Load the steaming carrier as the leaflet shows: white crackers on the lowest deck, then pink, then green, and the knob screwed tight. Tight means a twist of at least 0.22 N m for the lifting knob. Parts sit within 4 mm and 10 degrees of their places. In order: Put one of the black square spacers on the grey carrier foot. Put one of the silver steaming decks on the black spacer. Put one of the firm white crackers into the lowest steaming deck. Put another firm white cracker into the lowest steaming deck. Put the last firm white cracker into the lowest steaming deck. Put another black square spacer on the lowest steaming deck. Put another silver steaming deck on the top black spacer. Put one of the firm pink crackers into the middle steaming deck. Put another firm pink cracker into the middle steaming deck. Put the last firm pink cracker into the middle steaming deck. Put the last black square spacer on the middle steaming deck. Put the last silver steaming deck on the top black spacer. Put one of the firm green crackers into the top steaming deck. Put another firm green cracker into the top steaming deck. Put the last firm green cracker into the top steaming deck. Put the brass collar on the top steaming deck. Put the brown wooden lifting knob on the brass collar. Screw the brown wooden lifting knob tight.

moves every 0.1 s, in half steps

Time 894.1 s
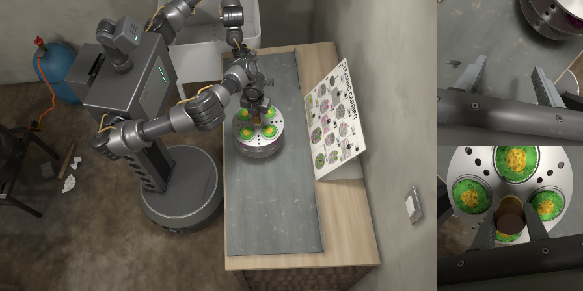C560 R490826456500600500588500452039e453738410 L487838512526587457414500448068e464761601

R501500498500624500500e505512496
R501500498500622500500e500500500
R501500498500624500500e499498502
R501500498500624500500e500498500
R501500498500624500500e500500500
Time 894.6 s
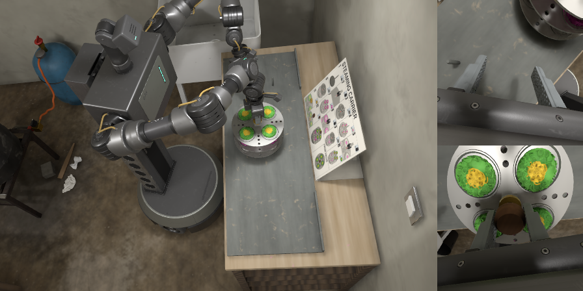C560 R490826456500600500503500400039e454740409 L486838512526587457414500448068e464761601

R501500498500622500500e500500500
R500500500500622500500e498500499
R500500500500622500500e500500500
R500500500500622500500e500498500
R498500499500622500500e501500498
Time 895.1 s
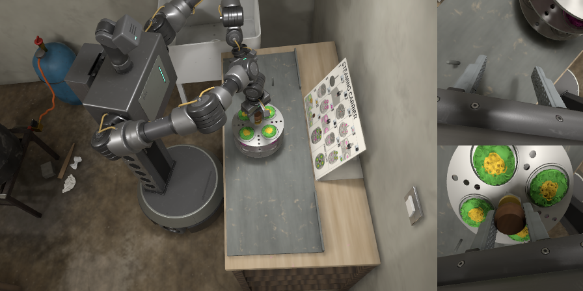C560 R490826456500600500416500446039e454740409 L486838512526587457414500448068e464761601

R499502497500624500500e498500499
R499502497500622500500e498500499
R499502497500618500500e500502500
R501502498500594500500e503506499
R500500500500478500500e500500500
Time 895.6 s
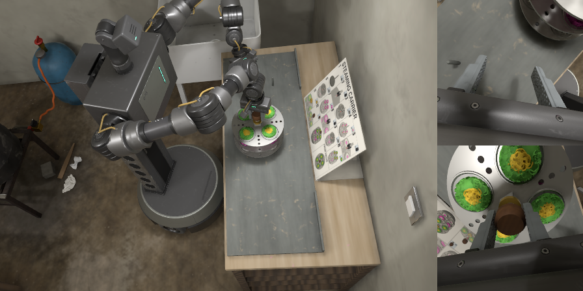C560 R490826456500600500408500538039e454740409 L486838512526587457414500448068e464761601

hold
hold
R500500500
hold
R500500500500502500500
R500500500500512500500
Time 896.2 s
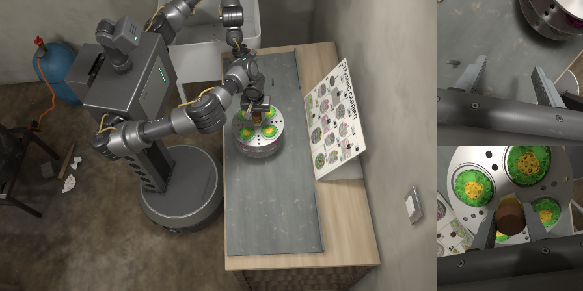C560 R490826456500600500401500515039e454740409 L486838512526587457414500448068e464761601

R500500500500526500500
R500500500500534500500e499498502
R500500500500532500500e495490504
R500500500500522500500e495490504
hold
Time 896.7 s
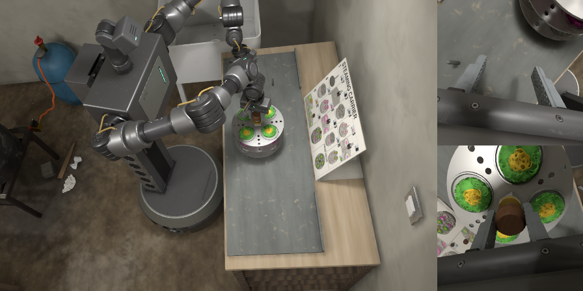C560 R490826456500600500406500534039e453739409 L486838512526587457414500448068e464762601

hold
R500500500500502500523
hold
hold
hold
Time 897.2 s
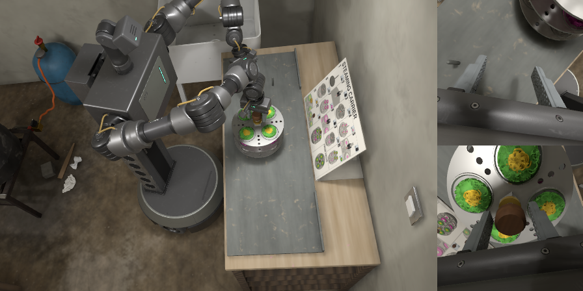C560 R490826456500600500407500536061e453739409 L486838512526587457414500448068e464762601

hold
R498486499
R499466497
R496442483
R489426465e473438471
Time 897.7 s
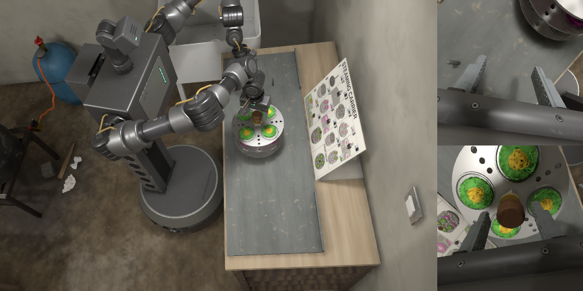C560 R490821455500600500407500536062e452735409 L487838512526587457414500448068e464762601

R479430428e465430438
R471454388e462446398
R464490362e467476371
R462514361e468496369
R463524378e470506389
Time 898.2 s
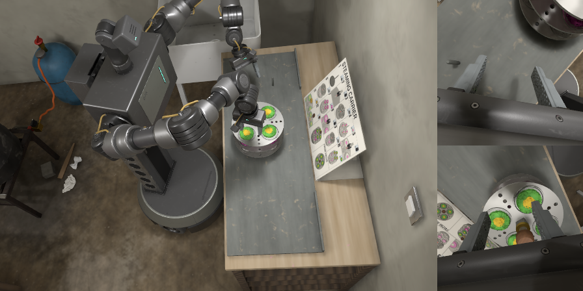C560 R484812430500600500407500536062e444725385 L486838512526587457414500448068e464761601

R469526403
R477518431
R484512454
R491506473
R497502486
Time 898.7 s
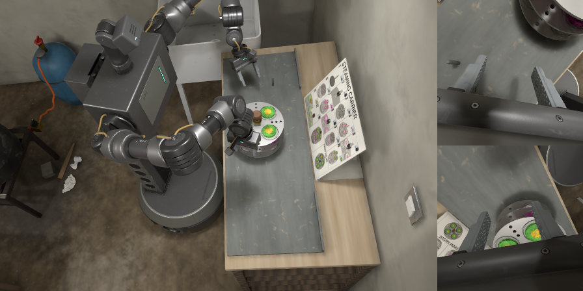C560 R478817413500600500407500536062e439727369 L486838512526587457414500448068e464762601

R499500497
hold
hold
hold
hold
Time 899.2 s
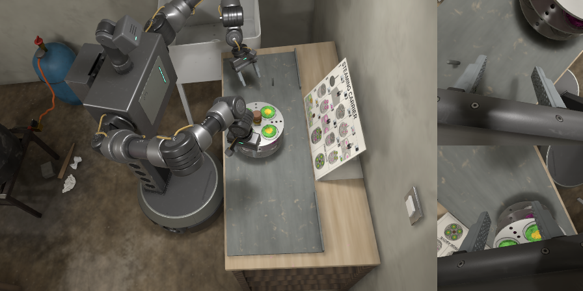C560 R478817413500600500407500536062e439727369 L486838512526587457414500448068e464762601

hold
hold
hold
hold
hold
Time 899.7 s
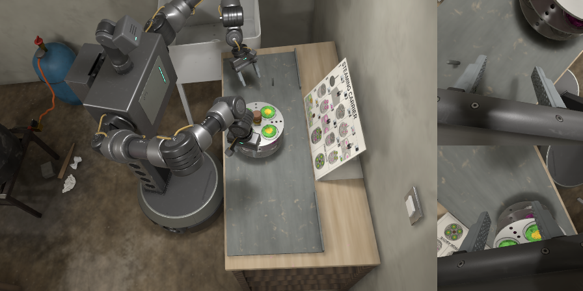C560 R478817413500600500407500536062e439727369 L486838512526587457414500448068e464762601

done
